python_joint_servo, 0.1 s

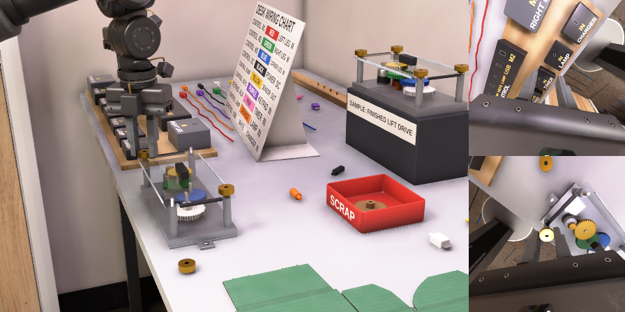R joints 109 17 -108 128 -69 7 143, 400 -122 891, 0 0 -100, 84 -55 0, 25. L joints 119 29 -111 125 -70 17 -66, 434 192 953, 0 0 -100, -94 -33 0, 35. Torso joints 655. Base. Camera 251 -1207 1272, 27 90 -35, 95 -30 -3
right.servo_j([1.908, 0.295, -1.886, 2.231, -1.211, 0.126, 2.489])
right.gripper.move(0.025)
left.servo_j([2.084, 0.502, -1.935, 2.189, -1.224, 0.303, -1.150])
left.gripper.move(0.035)
torso.move(0.655)
base.move(0.000, 0.000, 0.000)

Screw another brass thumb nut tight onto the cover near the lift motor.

right.servo_j([1.905, 0.295, -1.882, 2.232, -1.215, 0.127, 2.657])
right.gripper.move(0.022)
left.servo_j([2.087, 0.502, -1.933, 2.189, -1.225, 0.307, -1.150])
torso.move(0.654)
